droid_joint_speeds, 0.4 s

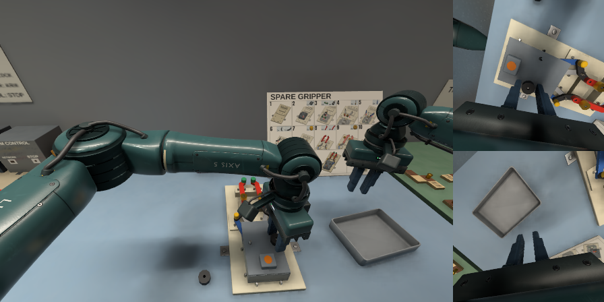R joints 87 68 -77 102 -89 100 -127, 443 -359 111, 0 0 -100, 32 95 0, 19. L joints 94 -7 -93 88 -86 86 -166, 348 -128 62, -1 0 -100, 99 16 -1, 30. Torso joints 295. Base. Camera 118 -5 443, 84 -5 -54, -6 -100 0

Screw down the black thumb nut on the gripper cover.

[0.00, 0.00, 0.00, 0.00, 0.00, 0.00, 0.00, 0.83, 0.02, 0.00, -0.02, 0.00, 0.03, -0.02, 1.27, 0.73, 0.000, 0.000, 0.000, 0.000]
